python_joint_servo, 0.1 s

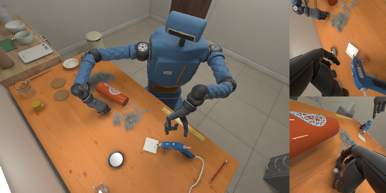R joints 88 86 -69 86 124 -79 -74, 510 -502 1, 0 0 -100, 34 94 0, 2, tips 17 32 108, 25 58 109, 6 44 67, -13 41 59. L joints 111 0 -64 66 68 -71 -59, 721 -97 171, 74 6 -67, 19 94 29, 46, tips 17 -4 123, 27 -88 125, 6 -44 74, -13 -40 66. Torso joints 125. Camera 958 -276 789, -59 5 -81, 1 100 5
right.servo_j([1.530, 1.504, -1.196, 1.498, 2.157, -1.374, -1.295])
right.gripper.move(0.002)
right.move_thumb(0.017, 0.032, 0.108)
right.move_index(0.025, 0.058, 0.109)
right.move_middle(0.006, 0.044, 0.067)
right.move_ring(-0.013, 0.041, 0.059)
left.servo_j([1.929, -0.005, -1.126, 1.151, 1.186, -1.231, -1.030])
left.gripper.move(0.046)
left.move_thumb(0.017, -0.004, 0.123)
left.move_index(0.027, -0.088, 0.125)
left.move_middle(0.006, -0.044, 0.074)
left.move_ring(-0.013, -0.040, 0.066)
torso.move(0.125)

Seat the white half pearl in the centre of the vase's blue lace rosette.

right.servo_j([1.528, 1.538, -1.191, 1.557, 2.138, -1.321, -1.298])
right.gripper.move(0.000)
right.move_thumb(0.018, 0.041, 0.104)
right.move_index(0.025, 0.052, 0.106)
right.move_middle(0.006, 0.044, 0.064)
right.move_ring(-0.013, 0.041, 0.058)
left.servo_j([1.929, -0.004, -1.126, 1.152, 1.186, -1.231, -1.029])
left.move_thumb(0.017, -0.003, 0.123)
left.move_index(0.028, -0.088, 0.125)
